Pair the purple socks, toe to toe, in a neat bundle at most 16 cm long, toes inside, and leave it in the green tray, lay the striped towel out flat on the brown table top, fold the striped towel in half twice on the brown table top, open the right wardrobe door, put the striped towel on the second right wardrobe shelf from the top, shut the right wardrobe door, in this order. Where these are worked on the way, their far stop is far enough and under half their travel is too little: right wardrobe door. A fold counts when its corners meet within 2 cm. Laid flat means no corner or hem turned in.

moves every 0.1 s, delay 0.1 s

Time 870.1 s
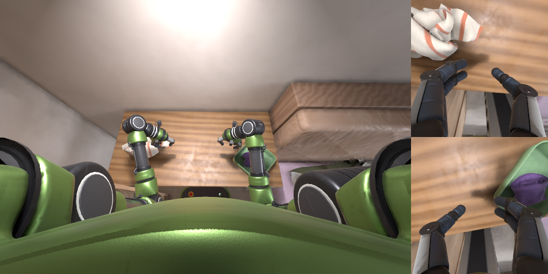C566 R526691321501600501599499484049t500467646i512533647m488534647e551654233 L438691321500600499600500500043t500531646i512471647m488470647e441655239 E500566

Rt500502500i500499500m500499500
Rt500508499i500493499m500493499
Rt500495502i500502501m500501501
hold
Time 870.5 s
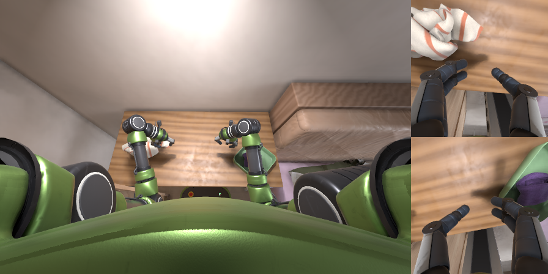C566 R523690321500600501599500483036t500474644i512527646m488528646e552654235 L438691321500600499600500500043t500531646i512471647m488470647e441655239 E500566

hold
R492500501500499500500 L496500501500499500500
R482501504500498500500t500501500i500499500m500499500 L491500503500497500500t500499500i500501500m500501500
R469502507500497500500t500501500i500499500 L484501506501494500500
